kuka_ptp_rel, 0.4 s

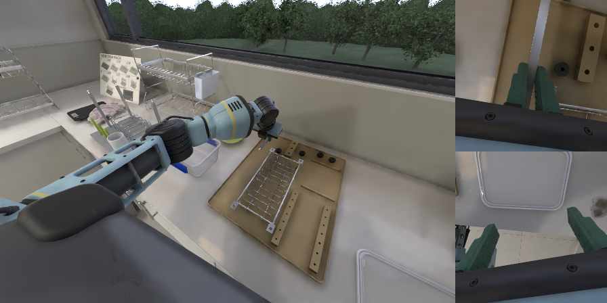R joints 123 79 -73 123 108 -111 36, 354 -381 1107, 0 0 -100, 20 -98 0, 90. L joints 100 14 -75 55 57 -67 33, 739 116 931, 50 -7 -86, -15 -99 0, 11. Torso joints 437. Base. Head 26 43. Camera 171 37 1353, 65 33 -68, 45 -90 0

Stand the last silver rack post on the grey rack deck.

L: PTP_REL {A1 3.66, A2 5.86, A3 -5.01, A4 5.29, A5 -0.36, A6 -3.65, A7 -8.45}
L: GRIP(0.0)
